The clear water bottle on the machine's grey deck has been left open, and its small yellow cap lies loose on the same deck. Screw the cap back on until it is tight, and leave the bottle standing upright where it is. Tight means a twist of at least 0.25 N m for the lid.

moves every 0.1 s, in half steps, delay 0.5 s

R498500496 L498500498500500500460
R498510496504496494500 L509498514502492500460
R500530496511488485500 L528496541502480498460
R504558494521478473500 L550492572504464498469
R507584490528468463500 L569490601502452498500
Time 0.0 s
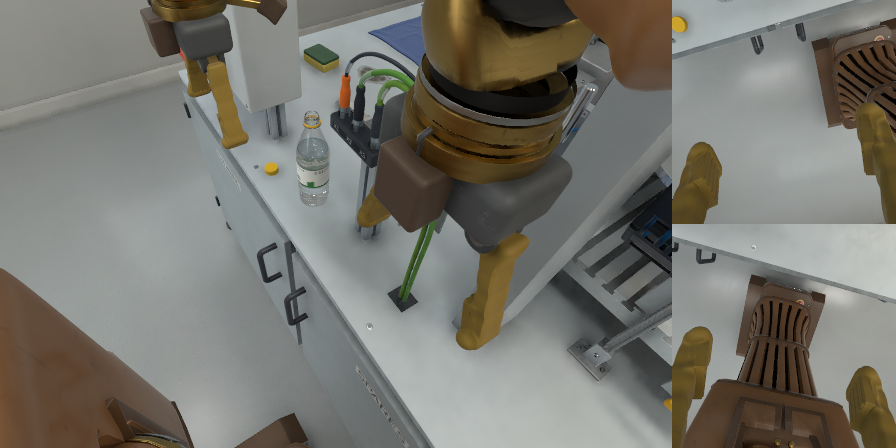C553 R516563284500600500554500416100e540512212 L464577346499600499554499416100e434479288

R507602488536462456500 L582488618502440498500
R505610488542458454500 L591490630502434498500
R503610488546456456500 L593510627502430500500
R501608486550454457500e539544482 L586544622502430500500
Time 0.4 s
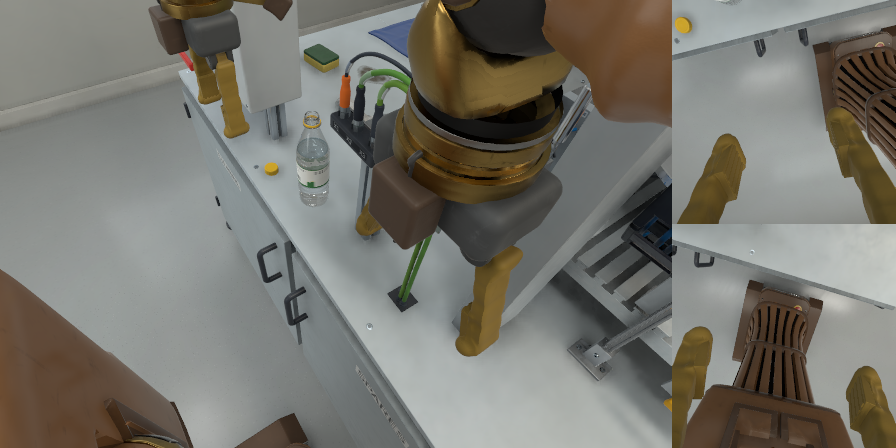C553 R516567284507600505558500418100e540512211 L467577352499600499561500421052e438481291

R499608486552452461500e550568489 L567576595502436500500
R495608488554452465500e560598497 L543598562502448498500
R494608490557454469500e568630497 L520596531502464498500
R494606490559454473500e573660484 L505582510502478498500
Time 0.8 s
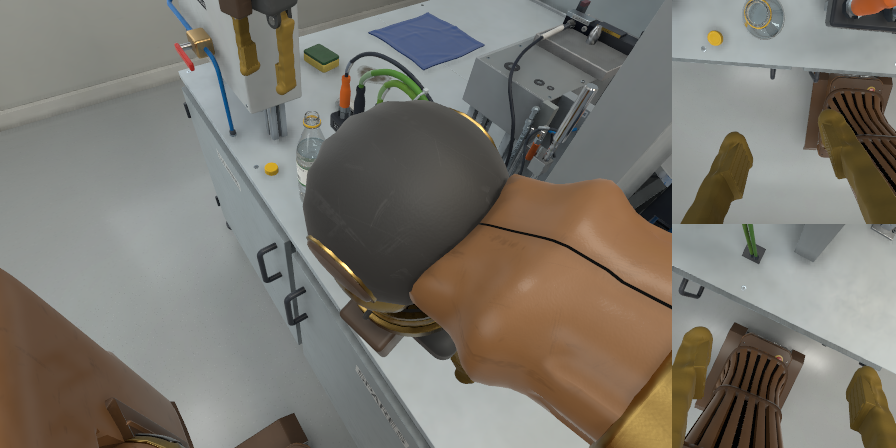C553 R519584282528592529574499432100e543513206 L481575372500600500584500446052e452489305

R496604498559456477500e570678466 L498558500502490498500
R496598506559458481500e558680453
R497588516551464483500e540660452
R497574526539472486500
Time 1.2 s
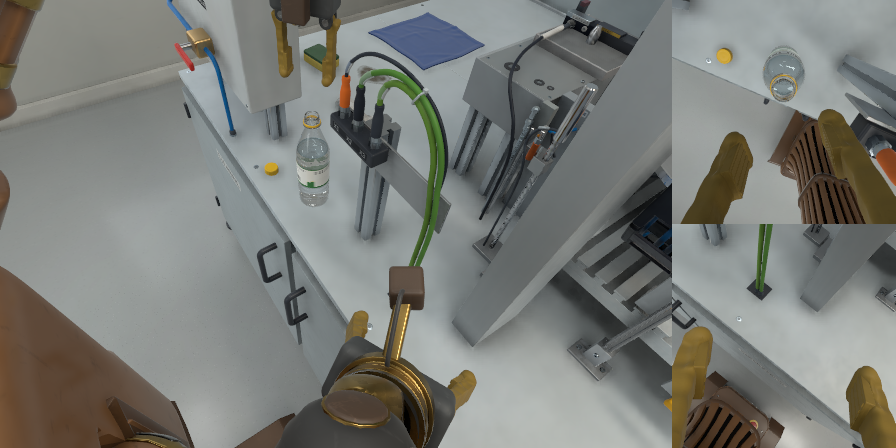C553 R520604281532569565590499456100e551524207 L491591385500600499597500476052e463503317

R502558536526482491500
R506544544514490493500
R508528540
hold
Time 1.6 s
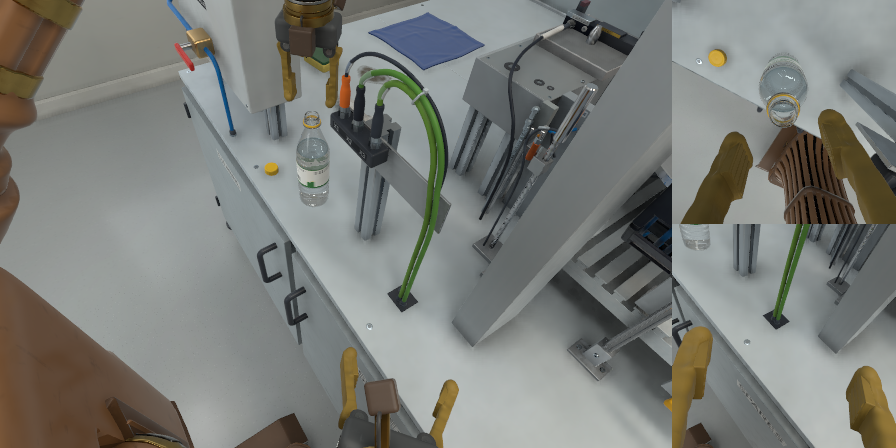C553 R519619282520542588597501477100e560551203 L491596385500600500598500478052e465505319

hold
hold
R498500500
hold
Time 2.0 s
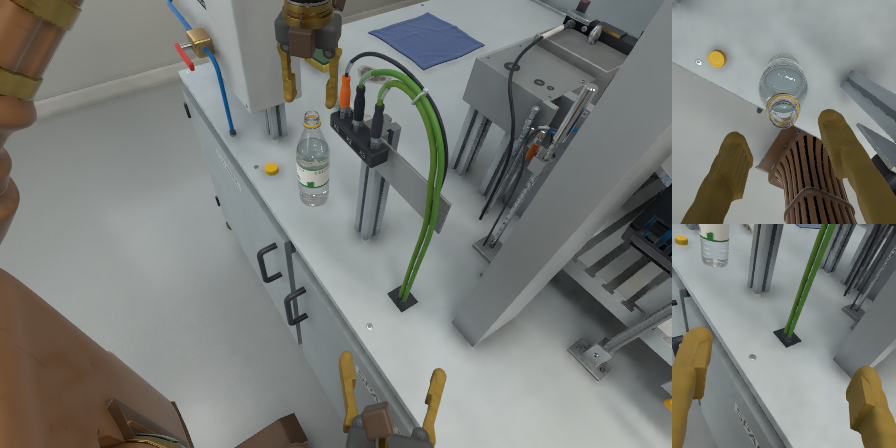C553 R520626289516534593599500483100e560563203 L491596385500600500598500478052e465505319

hold
hold
R494498498 L496498496
L494498496
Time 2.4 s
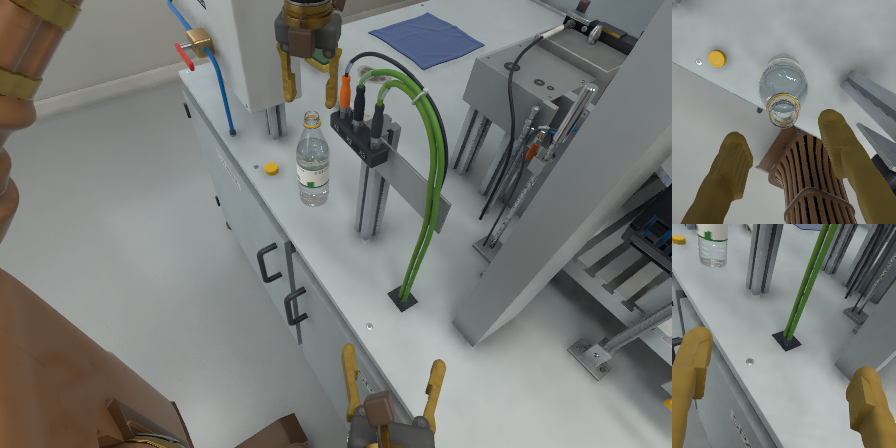C553 R521627289516534593599500483100e560563204 L491596385500600500598500478052e465505319

hold
hold
R496500498
hold
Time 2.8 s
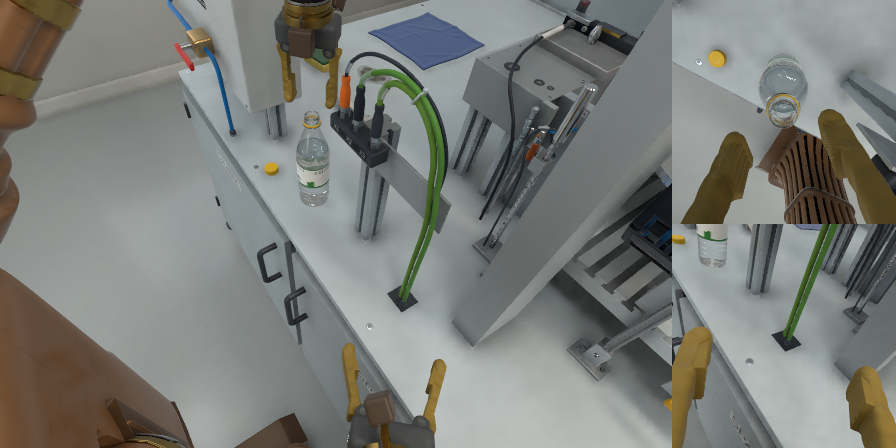C553 R521627289516534593599499483100e560563204 L491596385500600500598500478052e465505319

hold
L498520500
L500544504
L498566504
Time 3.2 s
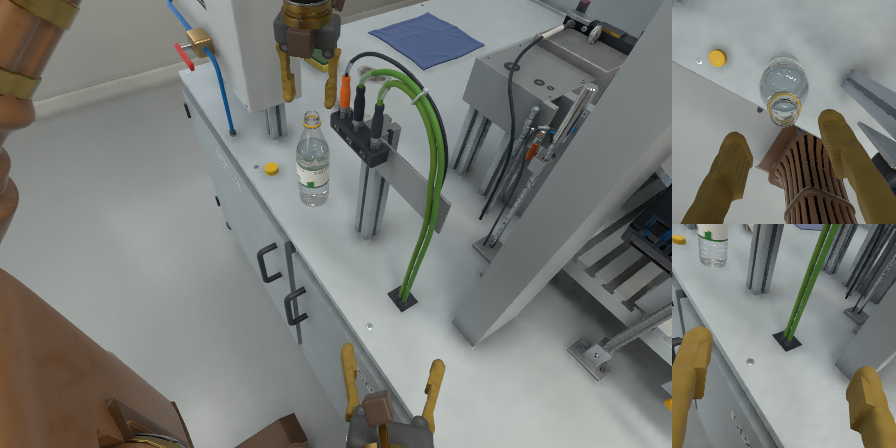C553 R520627289516534593599499483100e560563204 L490596385500600500598500478052e464505318

L498570502
L496560498
L496546496
L496528496
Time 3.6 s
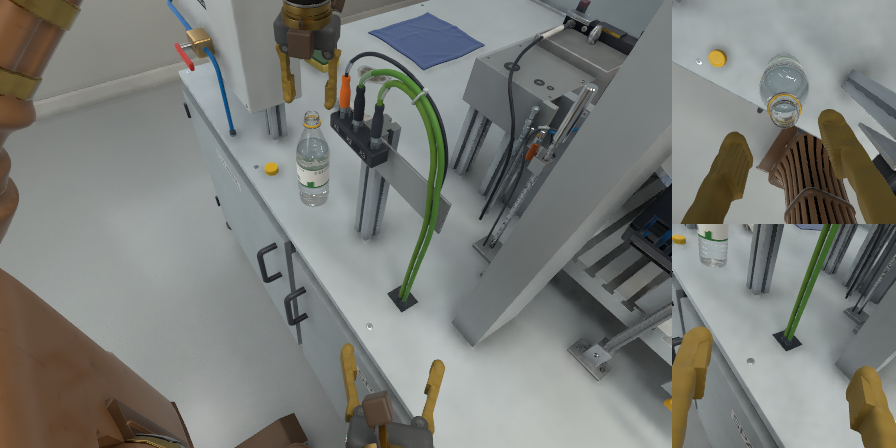C553 R520627289516534593599499483100e560563204 L490599385500600500598500478052e465506320

L498514498
hold
hold
hold
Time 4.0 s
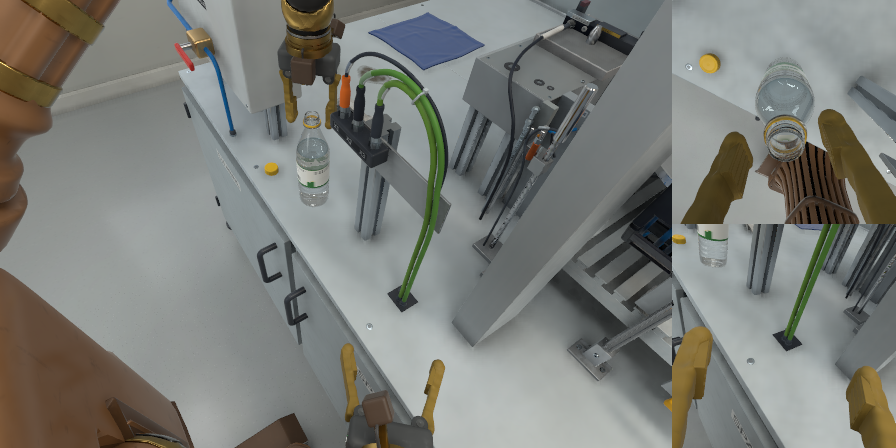C553 R520627289516534593599499483100e560563204 L491610385500600500598500478052e467511323

L496498498500500500460
L496498496500500500460
L496498496500500500460
L496498498500500500460
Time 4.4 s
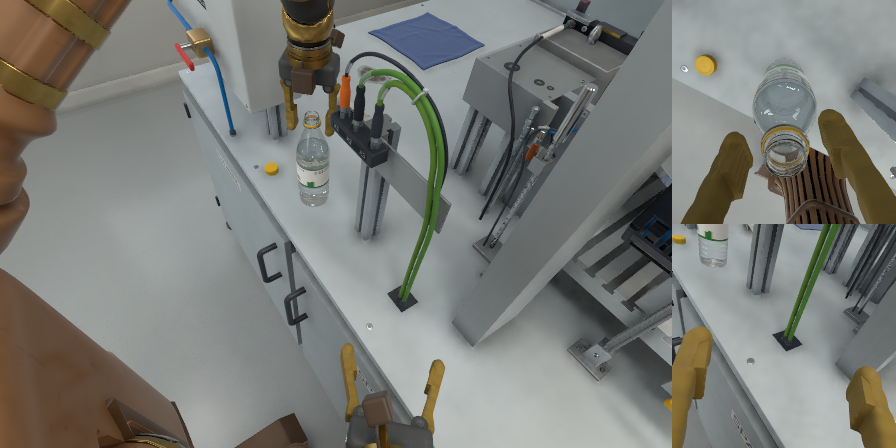C553 R520627289516534593599499483100e560563204 L491611385500600500598500478052e467512324

hold
hold
hold
hold
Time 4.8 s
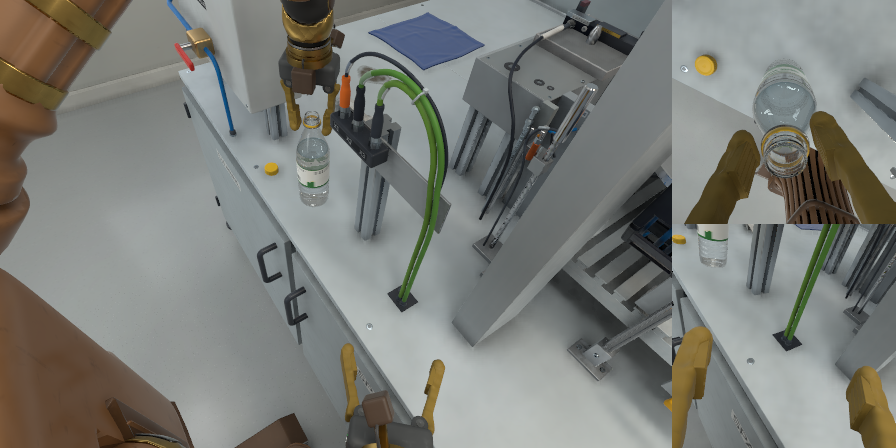C553 R520627289516534593599499483100e560563204 L491611385500600500598500478026e467512324

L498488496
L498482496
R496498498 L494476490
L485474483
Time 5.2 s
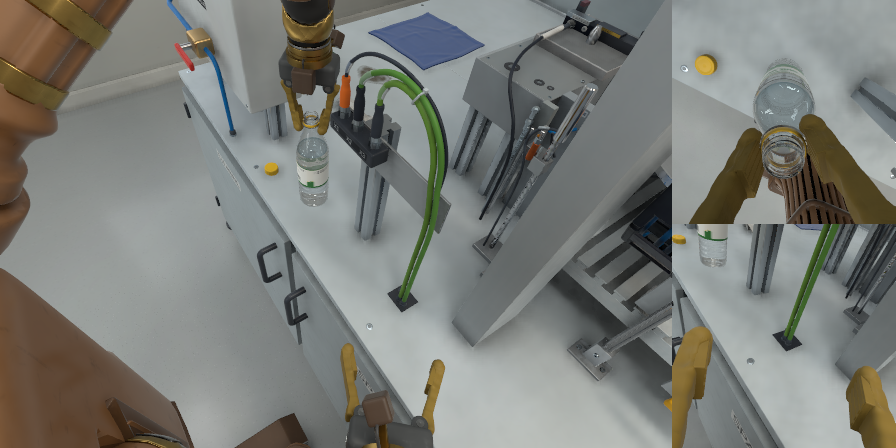C553 R520627289516534593599499483100e560563204 L491611385500600500598500478025e467512324

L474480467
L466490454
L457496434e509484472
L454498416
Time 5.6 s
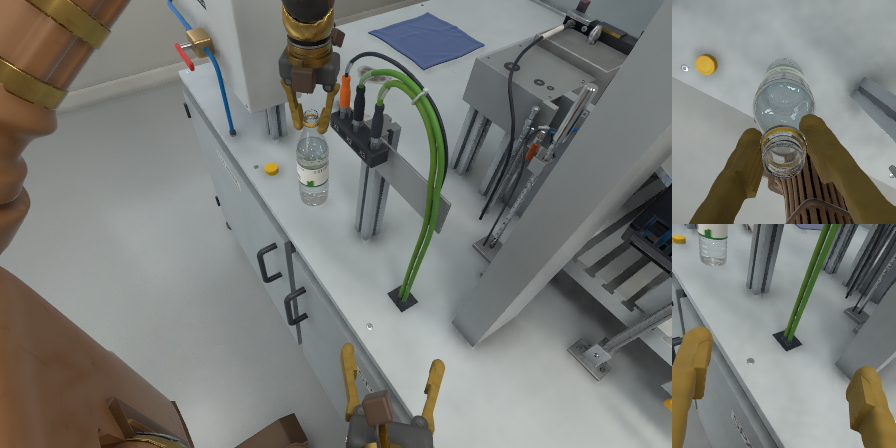C553 R520627289516534593599499483100e560563204 L490609385500600500598500478026e467511323

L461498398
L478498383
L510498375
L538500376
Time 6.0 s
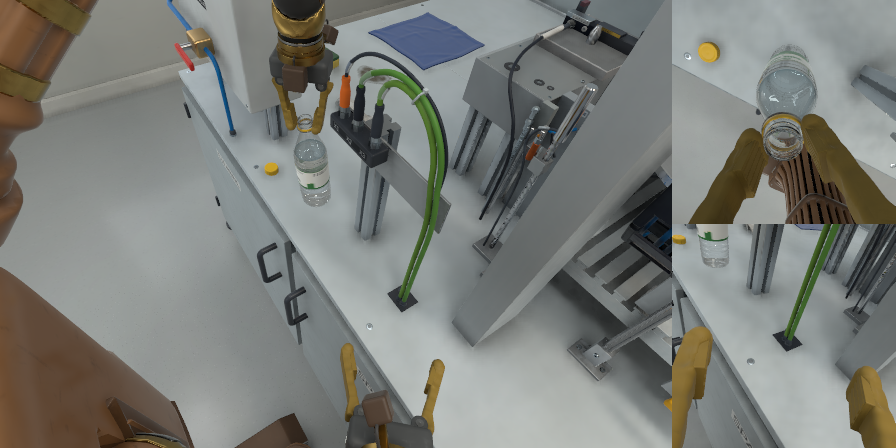C553 R520627289516534593599499483100e560563204 L486608379500600500598500478027e465506319

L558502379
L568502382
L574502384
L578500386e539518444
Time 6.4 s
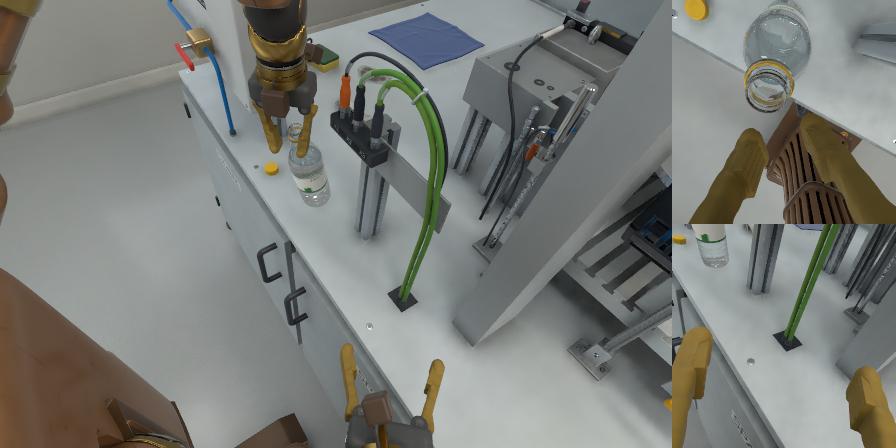C553 R520627289516534593599499483100e560563204 L483608362500600500598500478027e464498308

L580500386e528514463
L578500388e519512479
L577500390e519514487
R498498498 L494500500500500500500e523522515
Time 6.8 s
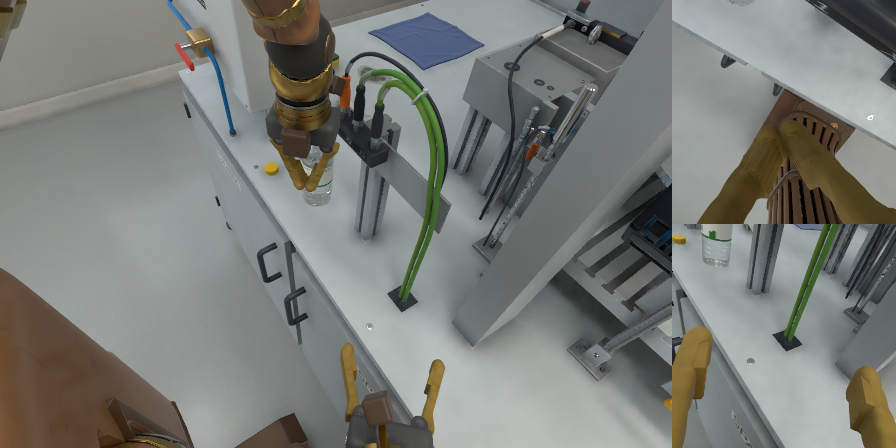C553 R520627289516534593599499483100e560563204 L493608343500600501598500478000e469496294

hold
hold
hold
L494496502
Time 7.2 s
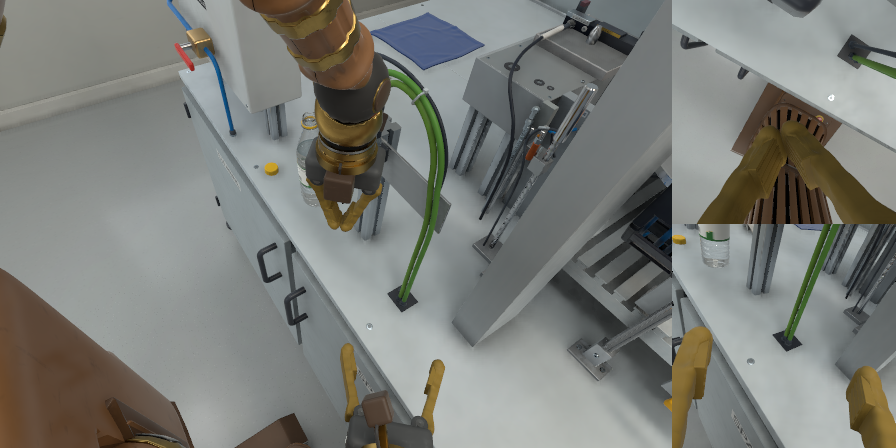C553 R520627289516534593599499483100e560563204 L508609324499600500598501478000e470495286

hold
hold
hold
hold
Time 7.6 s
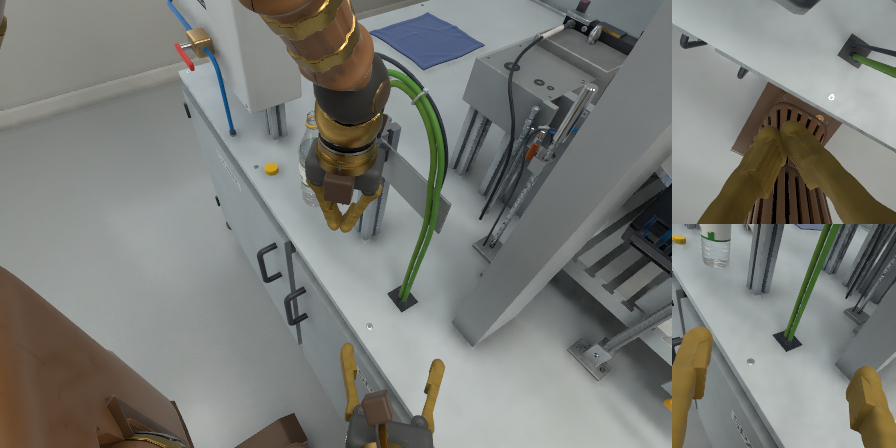C553 R520627289516534592599499483100e560563204 L503609330499600500598501478000e470496287

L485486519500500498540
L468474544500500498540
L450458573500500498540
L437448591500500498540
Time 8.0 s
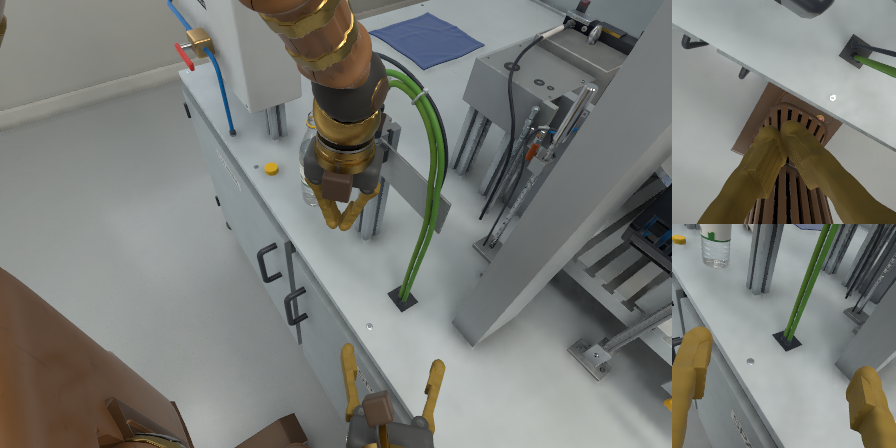C553 R521627289516534593599499483100e560563204 L503608330499600500598501478000e470496287

L429438610500500500522
L424434622
L424434630
L431440634
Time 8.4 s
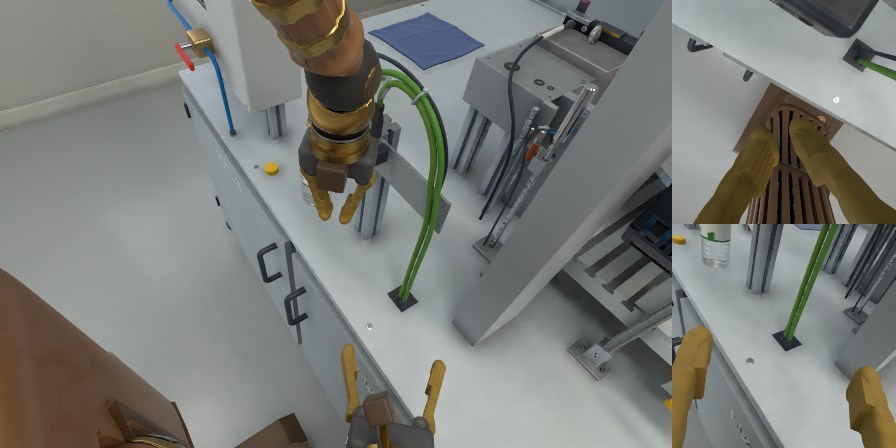C553 R521627289516534593599499483100e560563204 L498604338500600500598500478041e467494290

L457460636
L489484635
L524508617
L545524592
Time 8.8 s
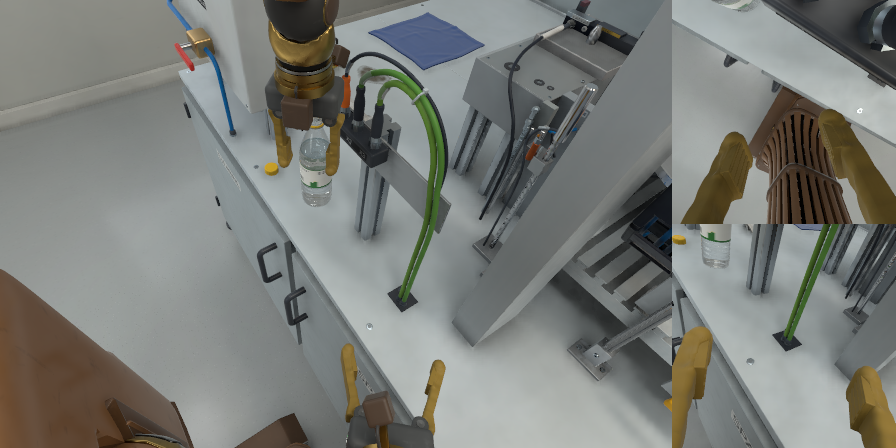C553 R521627289516534593599499483100e560563204 L488596354501600500598499478052e458491300

L549530564
L544528540
L529520523
hold
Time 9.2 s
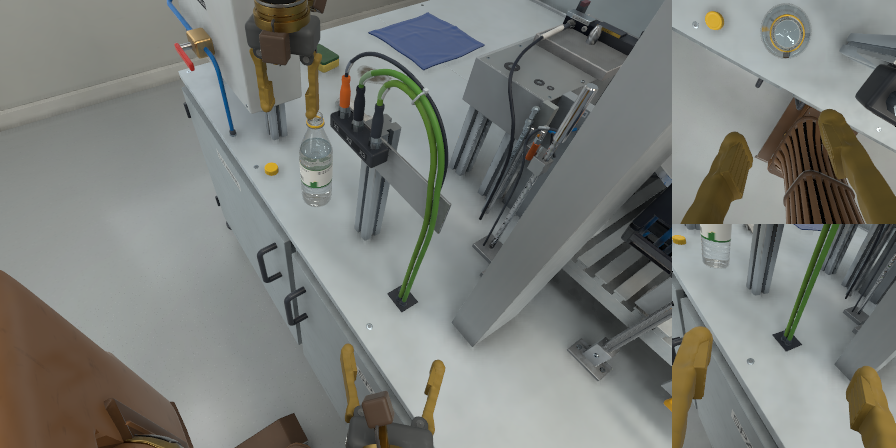C553 R520627289516534593599499483100e560563204 L485591376500600499598500478052e456496314

hold
hold
hold
L498522496
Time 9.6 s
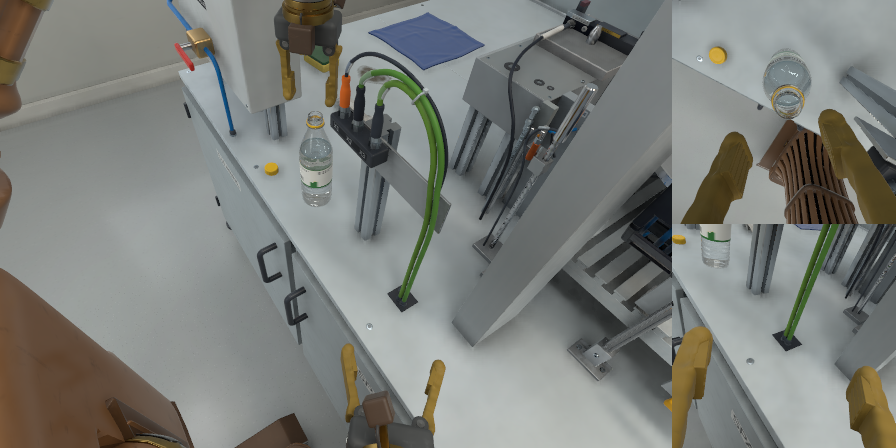C553 R521627289516534592599499483100e560563204 L492596385500600500598500478052e460504321

L498546496
L498566496
L498570498
L496560498
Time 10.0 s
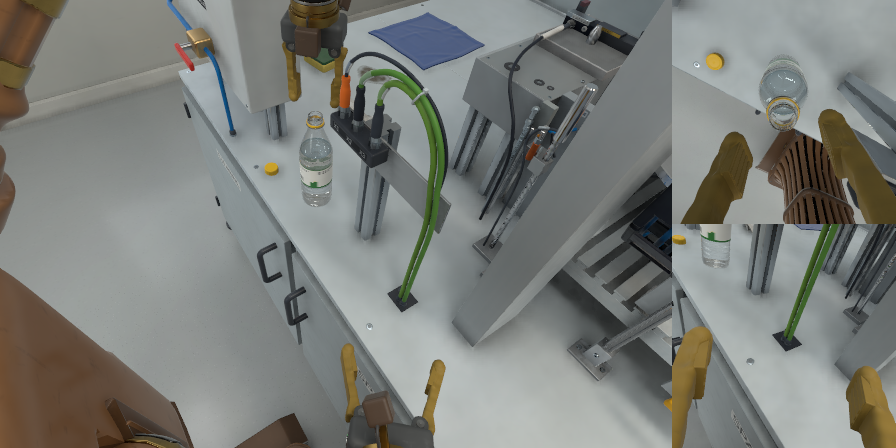C553 R521627289516534593599499483100e560563204 L493596385500600500598500478052e461505322

L494546498
L494528498
L496514498
hold
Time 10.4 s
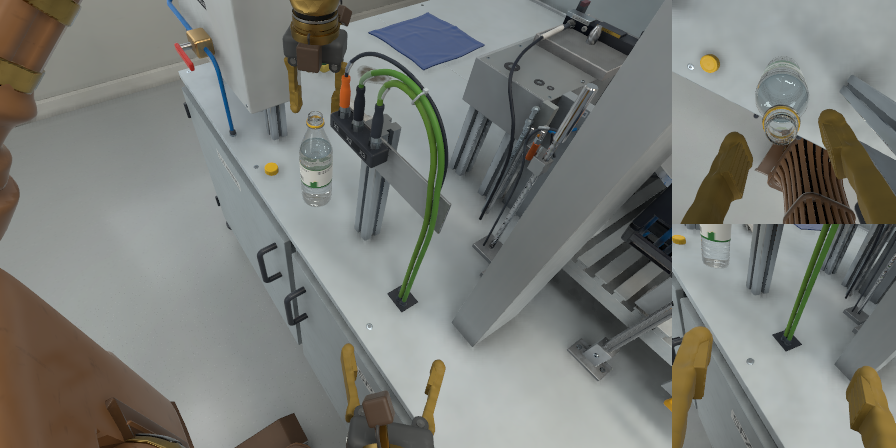C553 R521627289516534593599499483100e560563204 L493605385500600500598500478052e463509324

hold
hold
L496498498500500500460
L496498498500500500460
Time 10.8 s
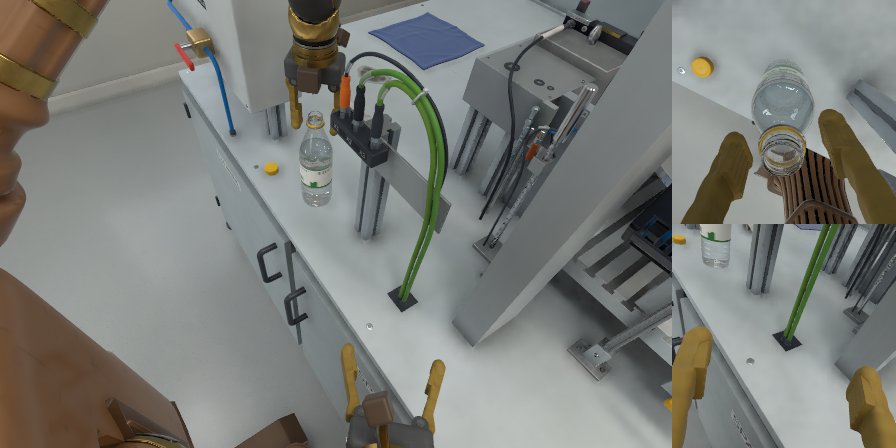C553 R521627289516534593599499483100e560563204 L493611385500600500598500478052e463511326

L496496498500500500460
L496498498500500500460
hold
hold
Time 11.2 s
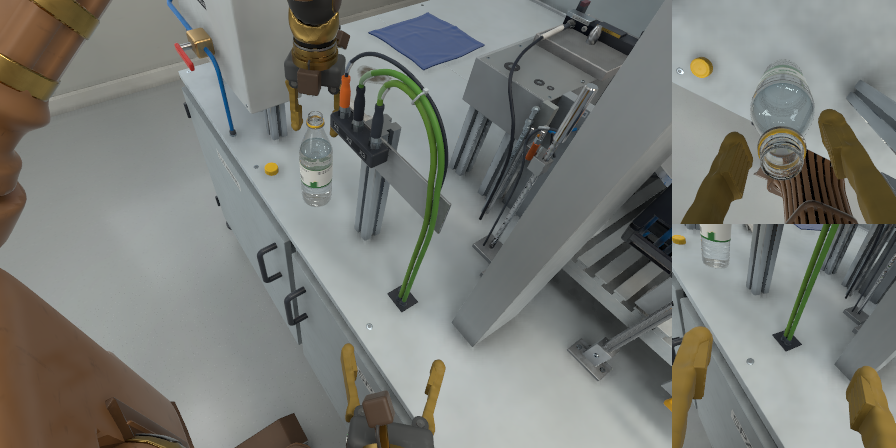C553 R521627289516534593599499483100e560563204 L493611385500600500598500478052e464512326

L498492496
L498486496
L498478496
L496474498
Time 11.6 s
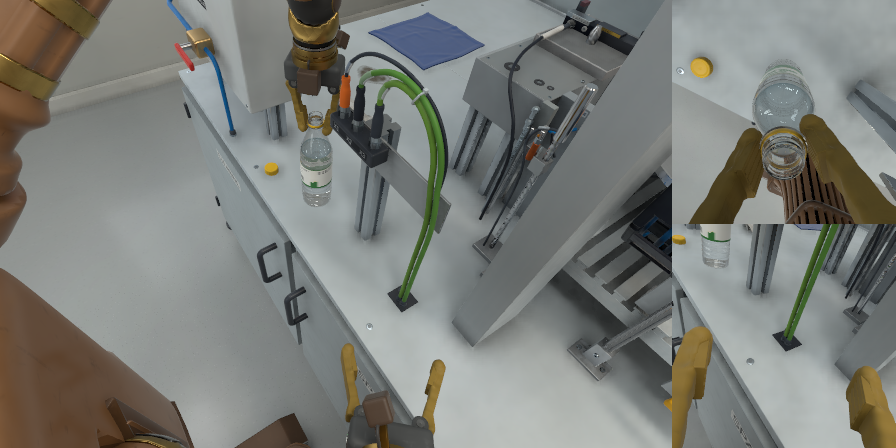C553 R521627289516534593599499483100e560563204 L493611385500600500598500478025e463512326

L496476498502500498500
L496482498
hold
hold
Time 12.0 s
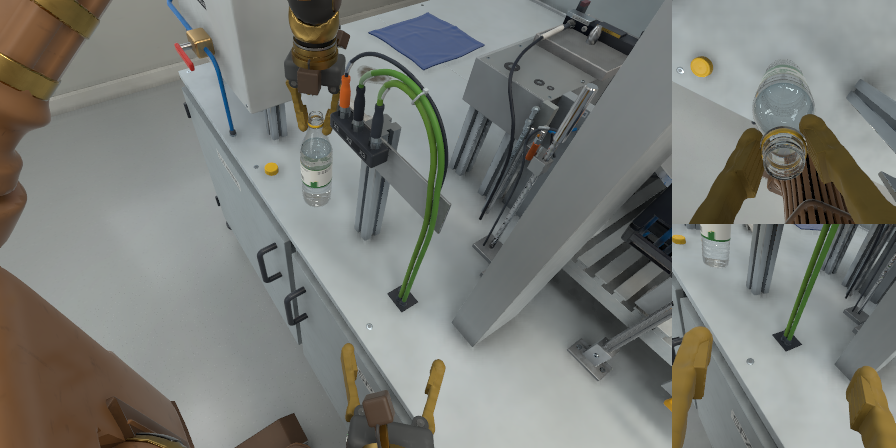C553 R521627289516534593599499483100e560563204 L493611385500600500598500478025e463511326

hold
L496494498
Le526534509
hold
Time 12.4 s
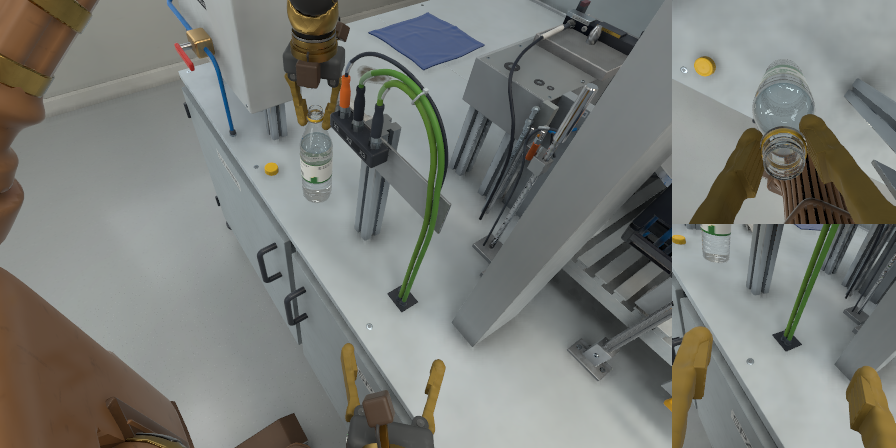C553 R521627289516534593599499483100e560563204 L493608385500600500598500478025e463510325

L494494492
L487494487
L479494475
L470494461
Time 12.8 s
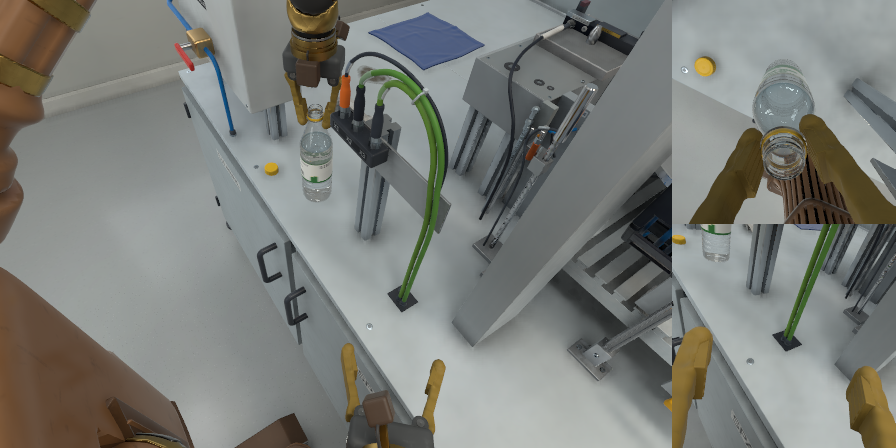C553 R521627289516534593599499483100e560563204 L492608385500600500598500478025e463509325

L461496444
L454496428
L455496410
L468496391
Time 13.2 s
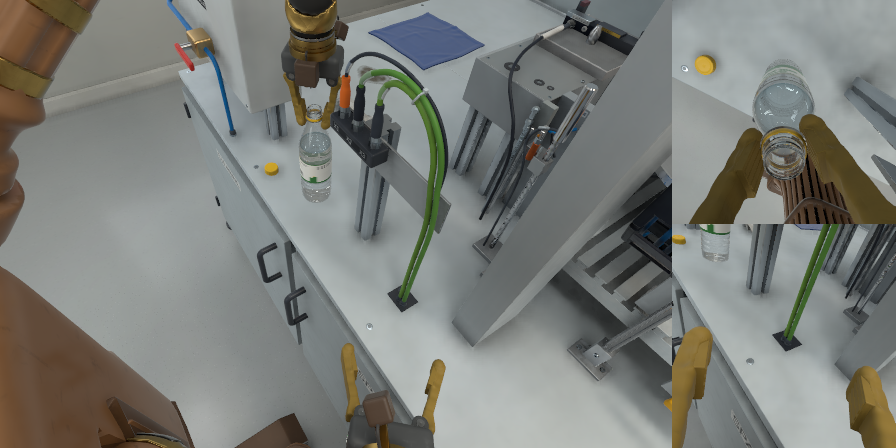C553 R521627289516534593599499483100e560563204 L491608383501600501598499478025e463508324

L492494380
L522494375498500502500
L546494378
L562498381
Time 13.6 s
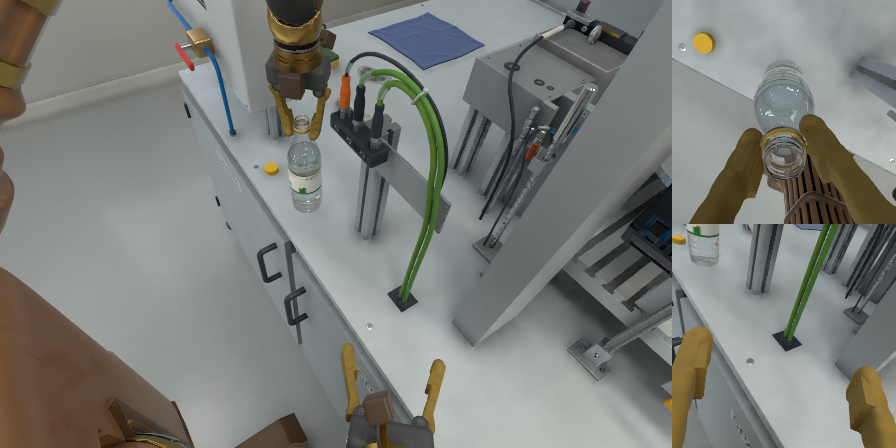C553 R521627289516534593599499483100e560563204 L485608374501600501598499478025e460502318

L570498384
L572498384
L574496384
L572496384e545520442
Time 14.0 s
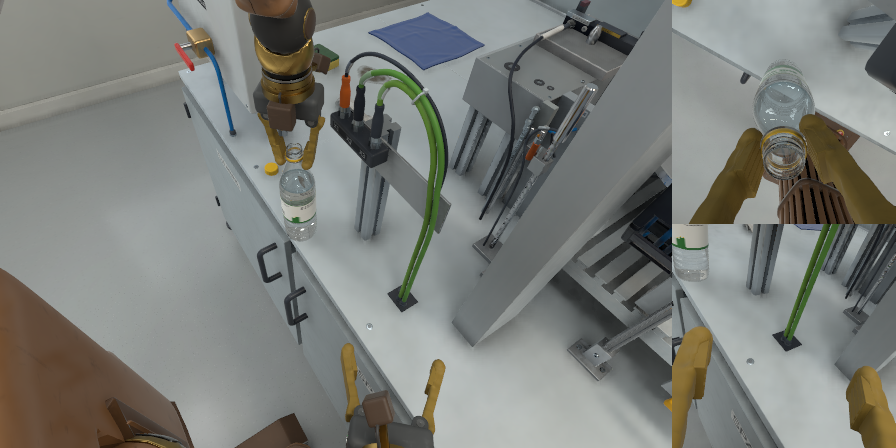C553 R521627289516534593599499483100e560563204 L487607355500600501598500478025e461496306

L572496384e534518460
L574498388e529518481
R499504512 L573498394e528522491
R502514534 L567496400e528524497
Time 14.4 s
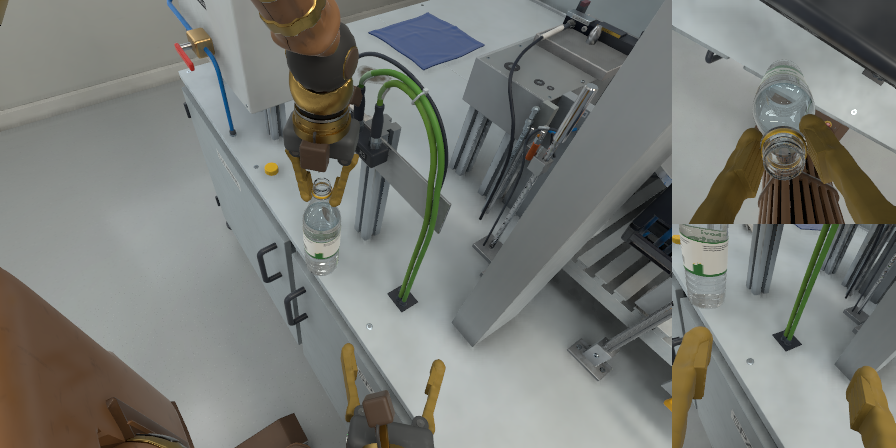C553 R521627289516534593599499483100e560563204 L499608337500600501598500478025e468495293

R507522560 L558496411e528524501
R512528579 L546494426e526524507
R512526583 L535496442e527524513
R510522574500500502500 L526500457e527526517
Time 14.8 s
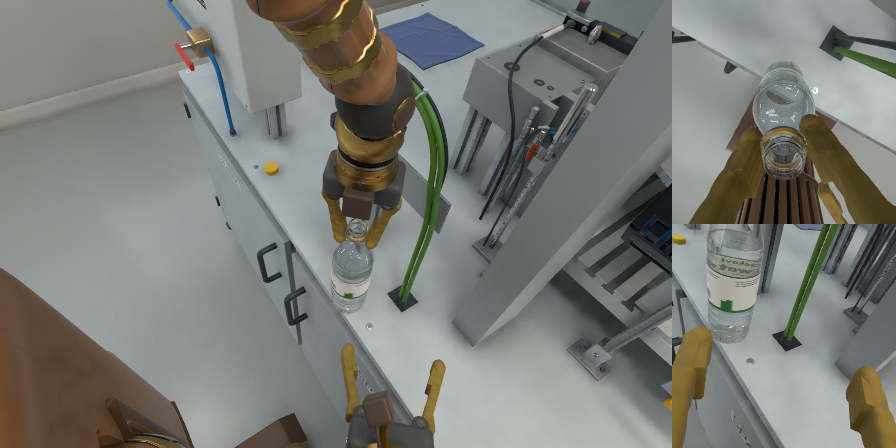C553 R521627290516534593599499483100e560563204 L512608320499600501598501478025e470495285

R507514554 L515504471e529526521
L507508484e529528527
L502512492e528528531
L498514496e528530535
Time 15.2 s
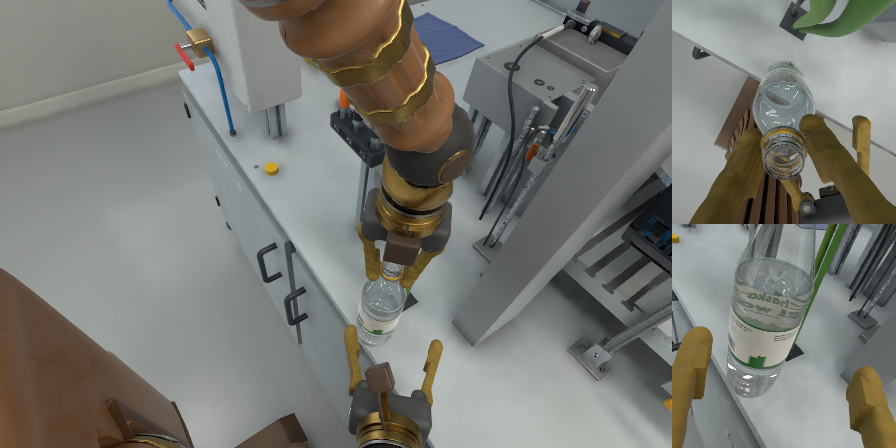C553 R522631301516534593599499483100e557566210 L520608307500600500598501478025e471496282

L498510498e526528531
Le523524525
hold
hold
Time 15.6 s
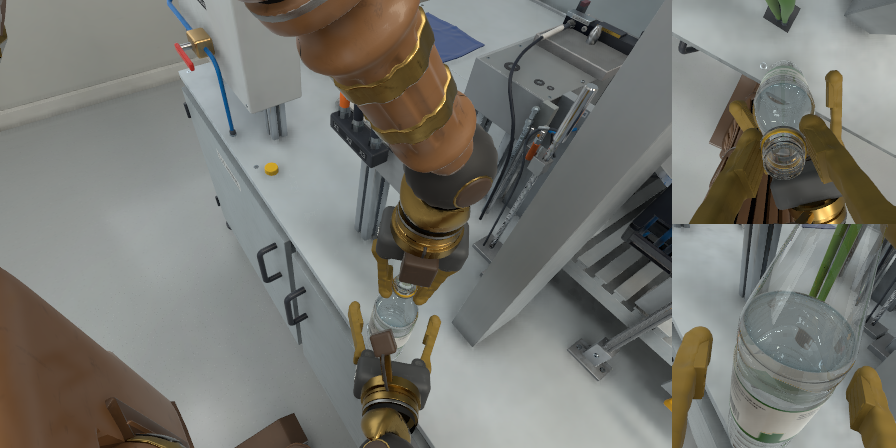C553 R524633308516534593599500483100e555567214 L523610304500600500598500478025e472497283

hold
R498498498500500500460 L496500496500500498527
R498498498500500500460
R498498500500500500460
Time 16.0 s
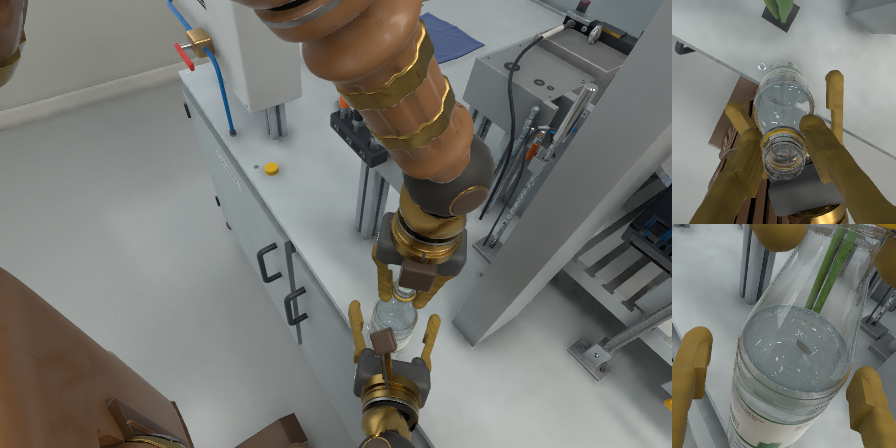C553 R524633308516534593599500483100e555567214 L523611304500600500598500478025e473498285

R496498500500500498461 L498498498500500500500
L498498498
hold
hold
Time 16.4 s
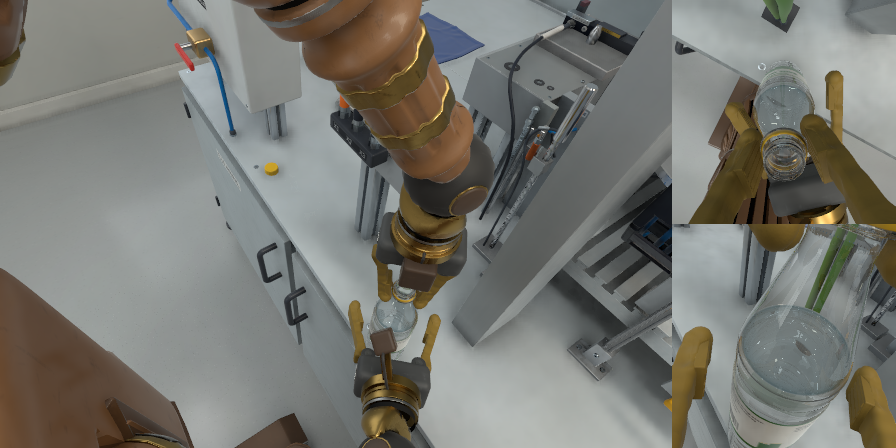C553 R524633308516535592599500483088e555567214 L523611304500600500598500478041e473497285

hold
L496470498
L492440500
L486408509
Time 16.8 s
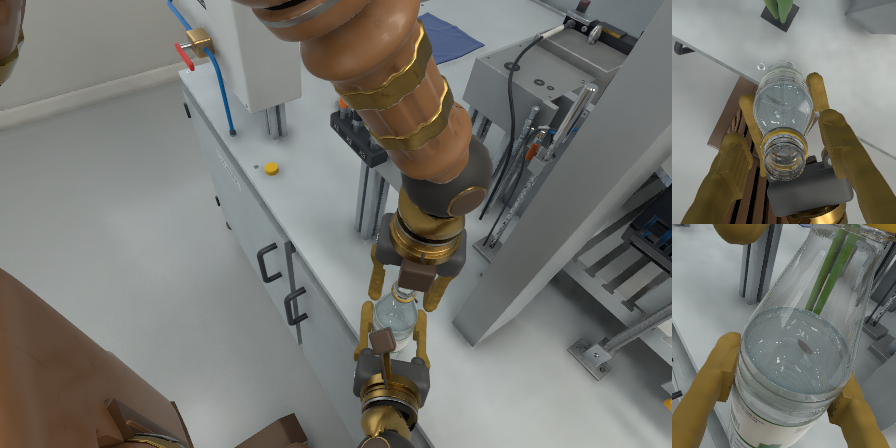C553 R523633308516535592599500483059e555567214 L523612304500600500598500478052e473498285

L475398525
L455432560
R498498498500500500500 L433478594
L420518614
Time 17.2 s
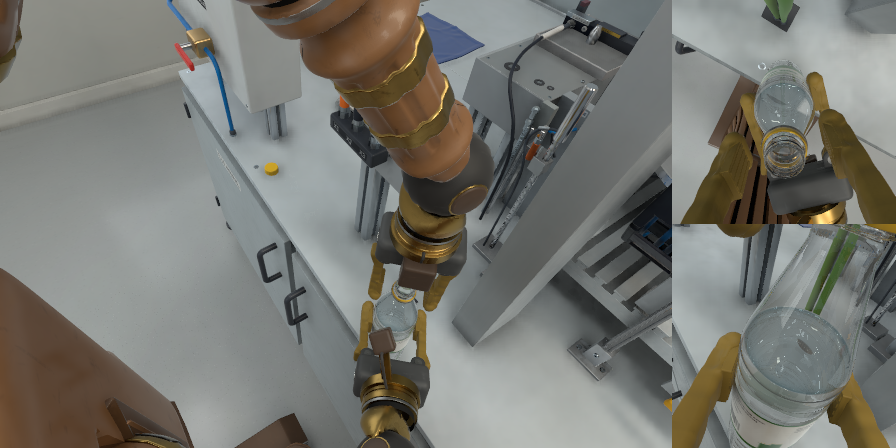C553 R524633308516535592599500483059e555567214 L523608304500600500598500478052e471496285

L416538624
L414544624
L408548627
L402548631
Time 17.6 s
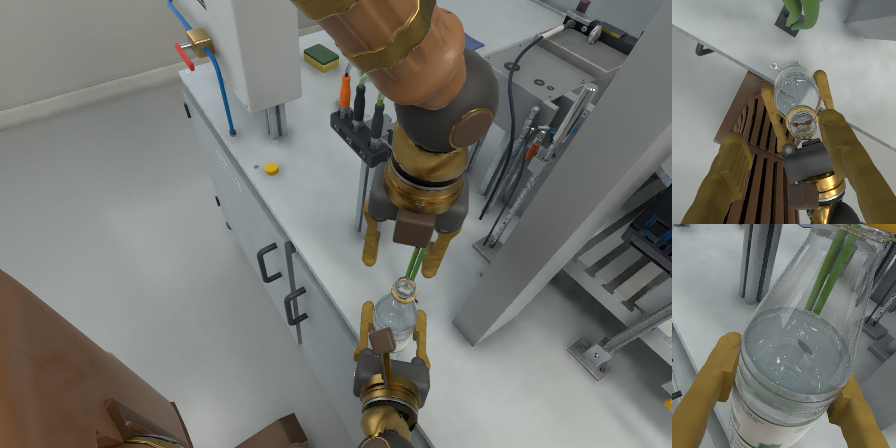C553 R524633308516534593599500483059e555567214 L517596312501600500598499478052e461489287

L401550631
L402550631e478554615
L404550629
L404550629
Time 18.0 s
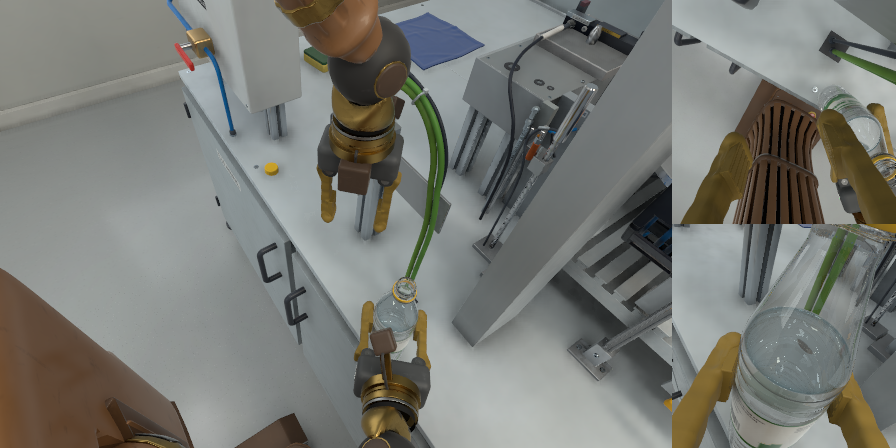C553 R524633308516534593599500483059e555567214 L504603332501600499598499478052e457491302

L404548629
L406546631
L407544633
L409548635
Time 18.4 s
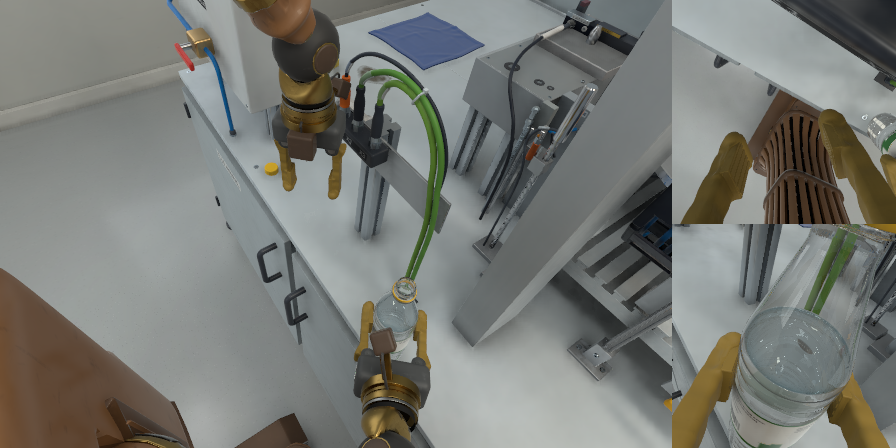C553 R524633308516535592599500483059e555567214 L489611352501600499598499478052e449496319

L411554635
L430570628
L452586619
L483592597
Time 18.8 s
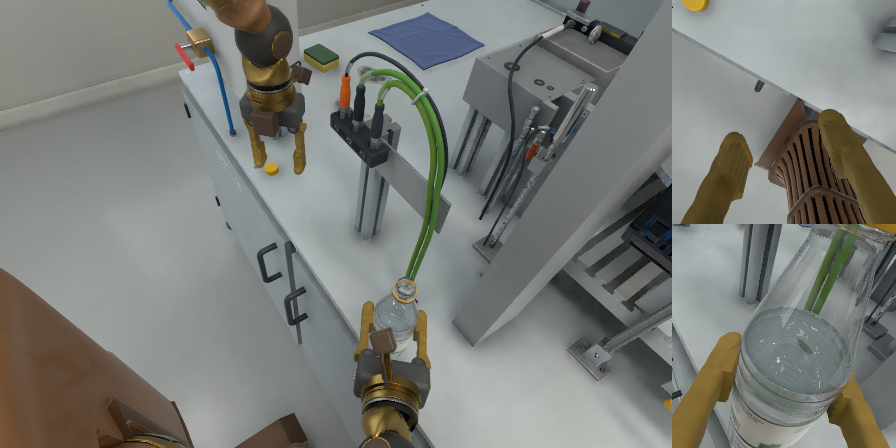C553 R524633307516535592599500483059e555566214 L474619373501600499598499478052e441504333

L508590574
L520574547
L525558527
L519534513
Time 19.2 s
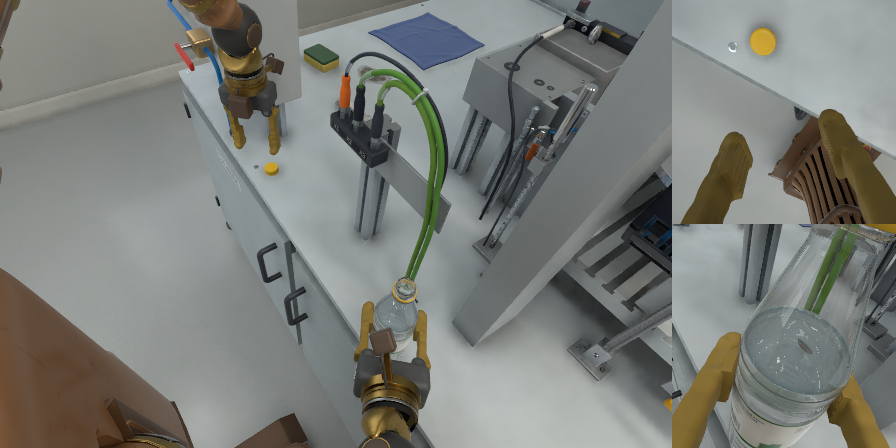C553 R524633307516535592599500483059e555566214 L462632395500600499598500478052e434519346

hold
hold
hold
L498498498
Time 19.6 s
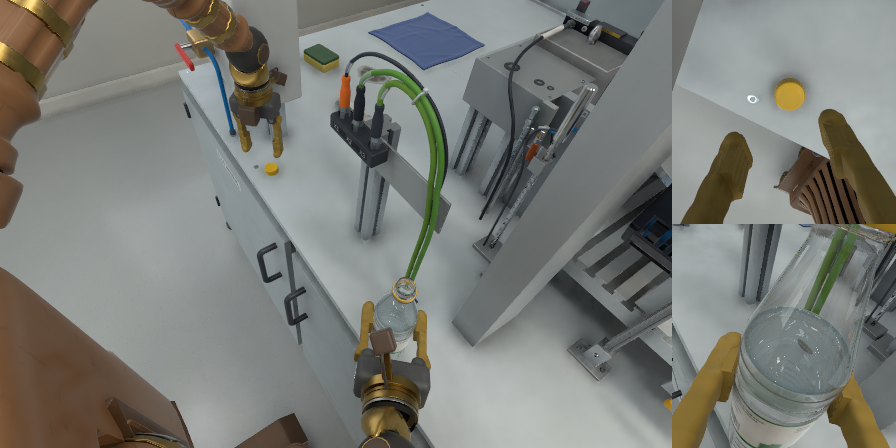C553 R524633307516535592599500483059e555566214 L465644404500600499598500478052e438534352

hold
L498508498
L498524496
L498540496
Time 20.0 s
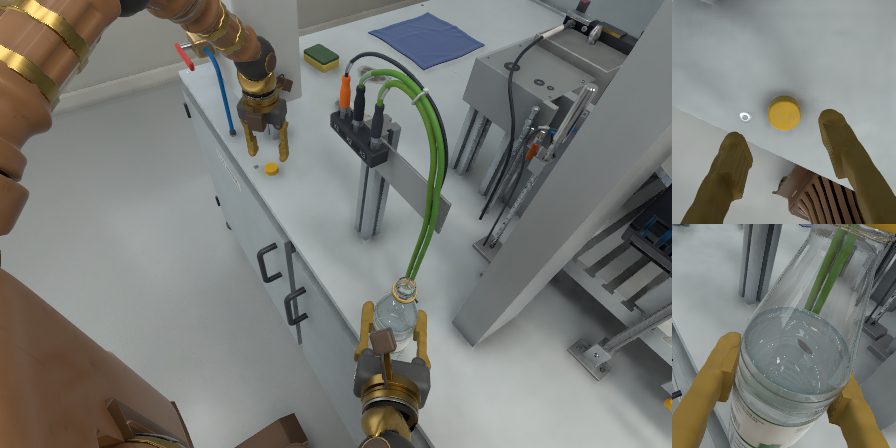C553 R524633308516535592599500483059e555566214 L466645404500600500598500478052e439537352

L498548496
L496544498
L496536498
L498524496
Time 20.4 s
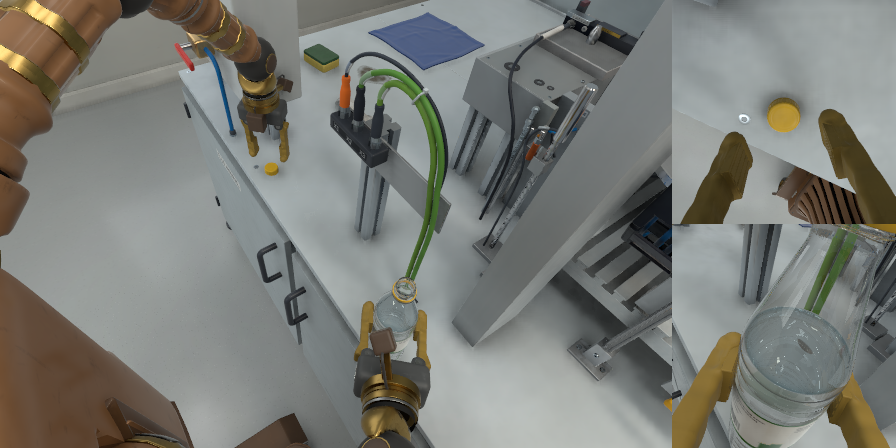C553 R524633308516535592599500483059e555566214 L466647404500600500598500478052e439538353

L498514496
L498504496
hold
hold
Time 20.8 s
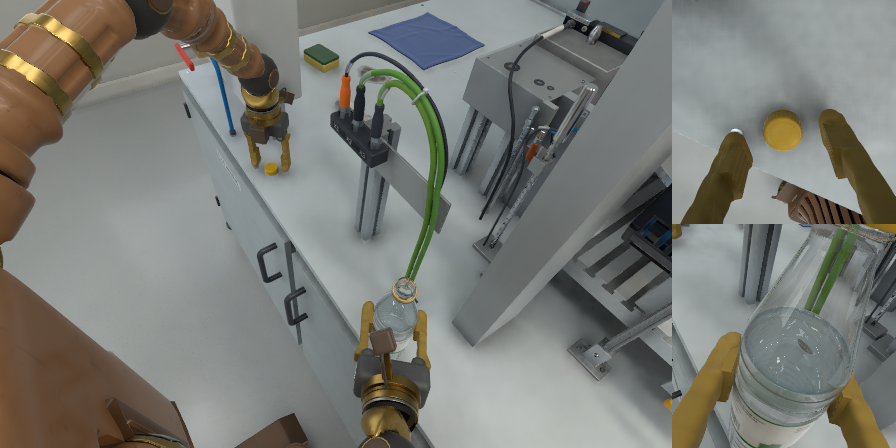C553 R524633308516535592599500483059e555566214 L466654405500600500598500478052e441545354

L496496496500500500460
L496496496500500500460
L496496496500500500460
L496496498502500500468
